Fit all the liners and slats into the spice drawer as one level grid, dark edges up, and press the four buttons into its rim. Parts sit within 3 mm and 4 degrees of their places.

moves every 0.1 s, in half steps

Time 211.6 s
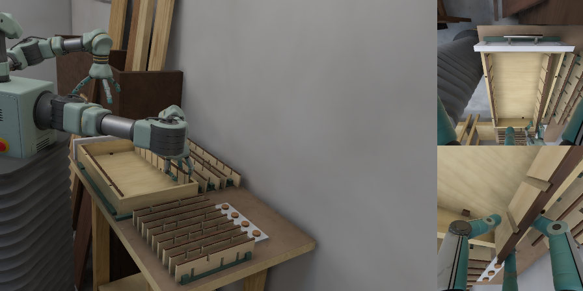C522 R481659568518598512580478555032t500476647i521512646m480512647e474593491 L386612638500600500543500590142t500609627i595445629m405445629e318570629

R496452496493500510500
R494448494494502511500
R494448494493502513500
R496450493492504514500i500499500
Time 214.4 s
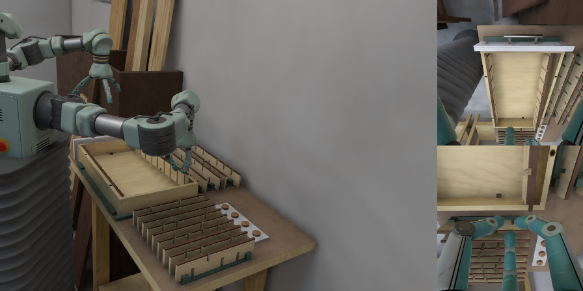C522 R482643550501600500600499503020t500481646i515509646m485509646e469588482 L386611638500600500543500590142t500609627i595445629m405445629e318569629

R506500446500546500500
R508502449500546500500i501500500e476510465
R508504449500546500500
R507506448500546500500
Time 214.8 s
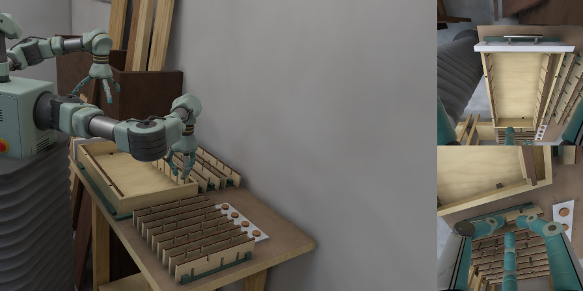C522 R484643542501600501597500476022t500481647i516509647m484509647e464589475 L386612638500600500543500590142t500609627i595445629m405445629e318570628

R503506446500546500500
R498510448500548500500e470518465
R494514449500546500500 Le504500499
R494518449500546500500e469526466
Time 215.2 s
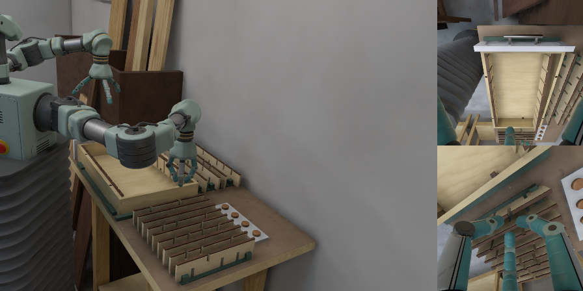C522 R484646534500600501588500453022t500481647i516509646m484509647e458592468 L386612638500600500543500590142t500609627i595445629m405445629e318570628

R496520445500546500500 Le504494501
R494524443500546500500e465530465
R494520446500546500500
R494520452500542500500
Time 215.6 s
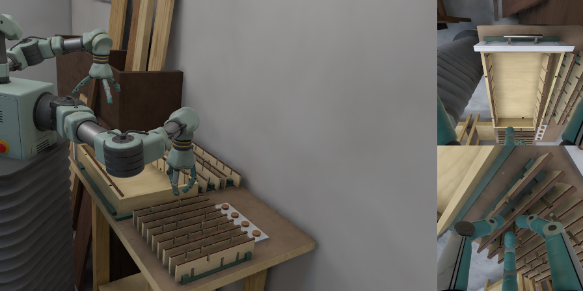C522 R483650524500600500570500429022t500481647i516509646m484509647e452595462 L386612638500600500543500590142t500609627i595445629m405445629e318570628

R494516458500538500500
R497510466500530500500
R497508475500522500500
R499504484
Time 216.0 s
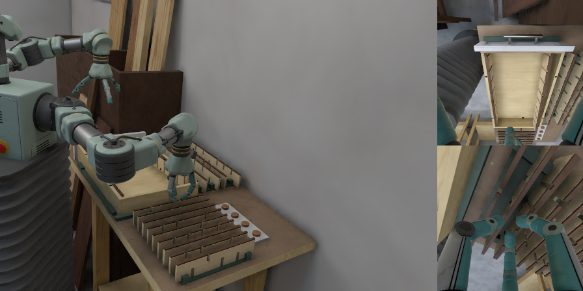C522 R483652519500600500558500419022t500481647i516509646m484509647e447598458 L386611638500600500543500590142t500609627i595445629m405445629e318570628

R497500492500506500500
hold
hold
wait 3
R499498501 L496498499 B500500499
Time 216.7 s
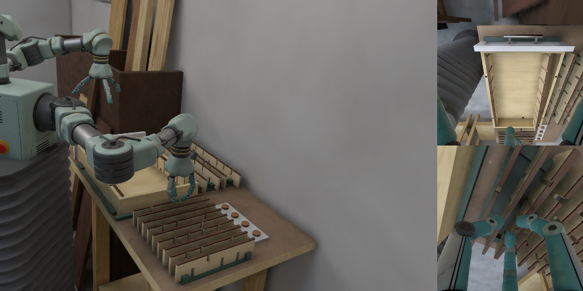C522 R483653518500600500556500417022t500481647i516509646m484509647e446598457 L386612638500600500543500590142t500609627i595445629m405445629e318570628

R499498504 L492498500 B500500498
R499498507500498500500 L490498501500498500500 B500500496
R499496510 L487496501 B500500494
R499496516500496500500 L486496503500496500500 B500500492
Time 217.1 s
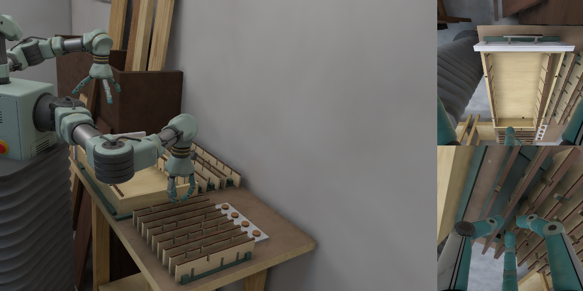C522 R483653518500600500555500417022t500481647i516509646m484509647e447598457 L387612638500600500543500590142t500609627i595445629m405445629e319570629

R499496518501496499500 L482496504500496500500 B500500491
R500498523501494499500 L479498507500494500500 B500500490
R500498525500494500500 L476498507500494500500 B500500488
R499498530500494500500 L473498507500494500500 B500500487
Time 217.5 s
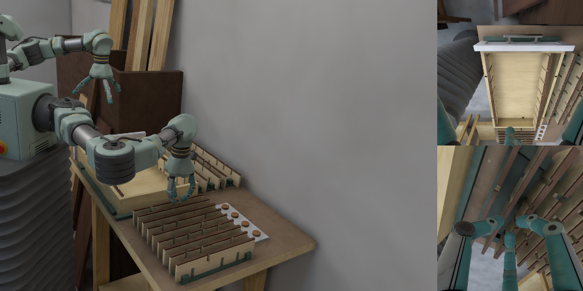C522 R483653518500600500556500417022t500481647i516509646m484509647e447598456 L387611638500600500543500590142t500609627i595445629m405445629e319570630

R500496534500494500500 L472498509500494500500 B500500485
R499496535500492500500e531508525 L469498511500492500500 B500500484
R500496540500492500500 L466498511500492500500 B500500483
R500498542500490500500 L463498511500492500500 B500500482
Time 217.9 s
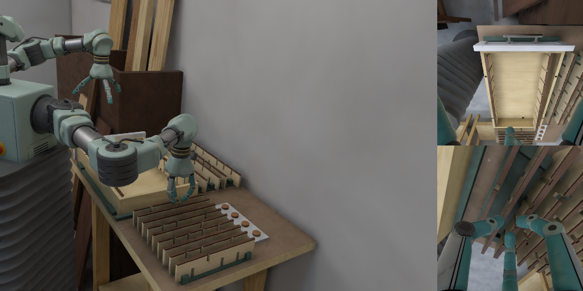C522 R483653518500600500556500417022t500481647i516509646m484509647e449599455 L387612638500600500543500590142t500609627i595445629m405445629e319571633

R500496545500492500500 L462496513500492500500 B500500480
R500498548500490500500 L459496513500490500500 B500500479
R499498550501490499500 L458498514500490500500 B500500478
R500498554501490499500 L456498516500488500500 B500500477
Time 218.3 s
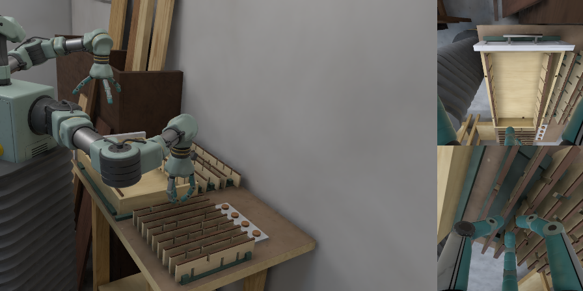C522 R483653517500600500555500417022t500481647i516509646m484509647e451598454 L387611638500600500544500590142t500609627i595445629m405445629e319571636

R500496554501488499500 L456498516500488500500 B500500476
R502496555500488500500 L453496516500488500500 B500500475
R502496558500488500500 L452498517500488500500 B500500475
R500498559500488500500 L452498517500488500500 B500500474
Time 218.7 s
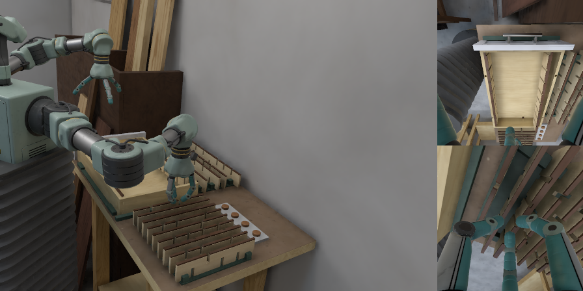C522 R483653517500600500555500417022t500481647i516509646m484509647e453598452 L387611638500600500543500590142t500609627i595445629m405445629e319571640

R502498561500488500500 L451498518500488500500 B500500474
R502498561500488500500 L449498517500488500500 B500500474
R500496562500488500500 L448496518500488500500 B500500474
R500496562501488499500 L448498518500488500500 B500500473
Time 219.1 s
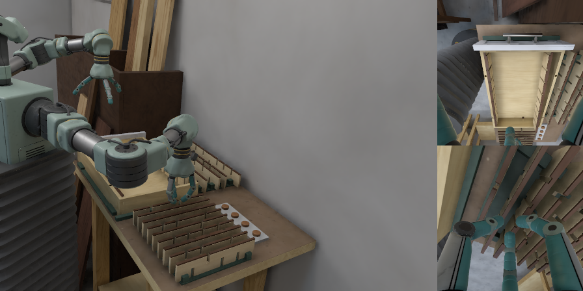C522 R483653517500600500555500417022t500481647i516509646m484509647e455597452 L387611638500600500544500590142t500609627i595445629m405445629e320572644

R500496562501488499500 L449496520500488500500 B500500473
R500496562501488499500e544514552 L451498518500488500500e460510517 B500500473
R500496562500488500500 L451498518500488500500 B500500473
R500496562500488500500 L451498518500488500500 B500500474
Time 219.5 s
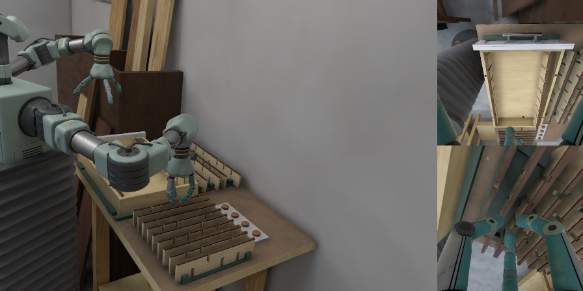C522 R483652516501600500555500416022t500481647i516509646m484509647e457598450 L388611638500600501544499590142t500609627i595445629m405445629e321573649

R502498561500488500500 L451498518500488500500 B500500474
R500498559500488500500 L449498517500488500500 B500500475
R502496558500488500500 L452498517500488500500 B500500475
R500496557500488500500 L452498517500488500500 B500500476
